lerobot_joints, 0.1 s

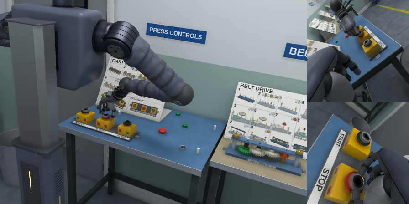R joints 36 41 -80 117 46 -47 -5, 330 -30 60, -1 0 -100, 21 98 0, 16, tips 16 25 107, 18 67 108, 6 45 62, -10 43 56, -22 42 51. L joints 32 72 -48 86 129 -81 -102, 398 359 171, -5 -26 -97, 16 95 -26, 19, tips 15 -23 125, 15 -70 125, 6 -43 74, -10 -41 66, -22 -39 59. Torso joints 790. Camera -843 -676 700, 88 30 -38, 36 -93 8
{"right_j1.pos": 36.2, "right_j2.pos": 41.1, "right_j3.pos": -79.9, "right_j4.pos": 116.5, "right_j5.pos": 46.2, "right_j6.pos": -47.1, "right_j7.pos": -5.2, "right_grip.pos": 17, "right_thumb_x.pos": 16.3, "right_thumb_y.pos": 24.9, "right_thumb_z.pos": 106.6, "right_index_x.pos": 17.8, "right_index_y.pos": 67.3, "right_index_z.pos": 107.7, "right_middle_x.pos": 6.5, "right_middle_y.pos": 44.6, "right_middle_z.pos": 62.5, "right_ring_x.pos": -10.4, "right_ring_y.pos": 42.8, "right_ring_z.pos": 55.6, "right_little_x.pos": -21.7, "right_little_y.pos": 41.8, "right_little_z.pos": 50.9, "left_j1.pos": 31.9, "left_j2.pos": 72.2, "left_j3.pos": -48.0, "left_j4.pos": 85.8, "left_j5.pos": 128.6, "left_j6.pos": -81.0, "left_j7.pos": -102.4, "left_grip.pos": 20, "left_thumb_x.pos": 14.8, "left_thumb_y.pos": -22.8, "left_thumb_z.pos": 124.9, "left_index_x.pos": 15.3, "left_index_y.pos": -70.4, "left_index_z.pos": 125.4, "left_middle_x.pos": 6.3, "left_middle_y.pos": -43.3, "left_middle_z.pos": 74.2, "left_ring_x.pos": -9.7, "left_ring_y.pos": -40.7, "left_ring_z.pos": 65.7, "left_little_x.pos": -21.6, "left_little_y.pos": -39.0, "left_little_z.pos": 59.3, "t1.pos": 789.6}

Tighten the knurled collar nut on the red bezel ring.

{"right_j1.pos": 29.3, "right_j2.pos": 40.5, "right_j3.pos": -75.2, "right_j4.pos": 119.6, "right_j5.pos": 31.9, "right_j6.pos": -51.3, "right_j7.pos": 10.1, "right_grip.pos": 1, "right_thumb_x.pos": 17.5, "right_thumb_y.pos": 32.3, "right_thumb_z.pos": 103.7, "right_index_x.pos": 18.7, "right_index_y.pos": 58.8, "right_index_z.pos": 103.8, "right_middle_x.pos": 6.5, "right_middle_y.pos": 44.7, "right_middle_z.pos": 62.5, "right_ring_x.pos": -10.7, "right_ring_y.pos": 43.1, "right_ring_z.pos": 55.1, "right_little_x.pos": -21.2, "right_little_y.pos": 41.7, "right_little_z.pos": 50.9, "left_j1.pos": 31.8, "left_j2.pos": 72.3, "left_j3.pos": -48.0, "left_j4.pos": 85.7, "left_j5.pos": 128.6, "left_j6.pos": -81.0, "left_j7.pos": -102.5, "left_grip.pos": 20, "left_thumb_x.pos": 14.9, "left_thumb_y.pos": -22.9, "left_thumb_z.pos": 125.0, "left_index_x.pos": 15.2, "left_index_y.pos": -69.8, "left_index_z.pos": 125.4, "left_middle_x.pos": 6.2, "left_middle_y.pos": -43.4, "left_middle_z.pos": 74.4, "left_ring_x.pos": -9.7, "left_ring_y.pos": -40.5, "left_ring_z.pos": 65.1, "left_little_x.pos": -21.3, "left_little_y.pos": -39.2, "left_little_z.pos": 58.6, "t1.pos": 789.6}
